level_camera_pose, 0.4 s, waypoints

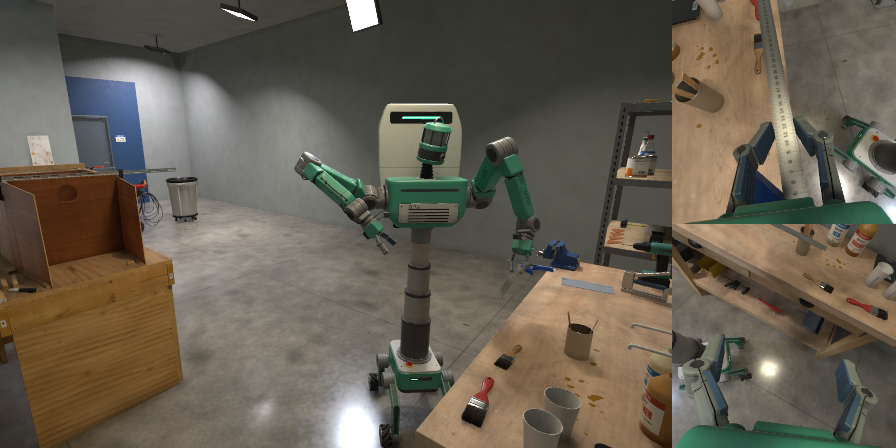R 226 461 1441, 65 71 -27, -38 0 -93, 116. L 744 551 1424, -39 76 -51, -79 0 61, 25. Base. Camera 756, 0 24 97, 100 0 0
R556615610565571473462500407116 L686638606461576449421500561025 B500500500

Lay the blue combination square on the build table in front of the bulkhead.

L686638606461576448421500561000 B561394390
